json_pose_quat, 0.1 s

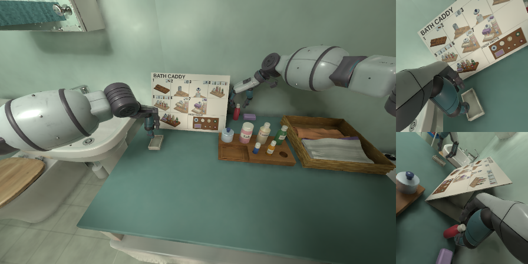R 929 -314 106, 15 -5 -99, 30 95 0, 40, tips 22 28 154, 30 88 154, 5 88 155. L 769 152 86, -1 0 -100, -99 14 1, 41, tips 22 -27 153, 30 -88 155, 5 -89 154. Base. Head -6 41. Camera 240 -8 527, 75 -7 -66, -10 -100 0
{"right": {"position": [0.929, -0.314, 0.106], "rotation": [0.076, 0.150, 0.986, -0.013], "gripper": 0.040, "thumb": [0.022, 0.028, 0.154], "index": [0.030, 0.088, 0.154], "middle": [0.005, 0.088, 0.155]}, "left": {"position": [0.769, 0.152, 0.086], "rotation": [0.003, 0.657, -0.754, -0.001], "gripper": 0.041, "thumb": [0.022, -0.027, 0.153], "index": [0.030, -0.088, 0.155], "middle": [0.005, -0.089, 0.154]}, "base": [0.000, 0.000, 0.000], "head": [-0.099, 0.722]}

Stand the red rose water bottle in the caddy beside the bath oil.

{"right": {"position": [0.928, -0.314, 0.102], "rotation": [0.077, 0.150, 0.986, -0.013]}, "left": {"index": [0.030, -0.088, 0.154], "middle": [0.005, -0.088, 0.154]}}
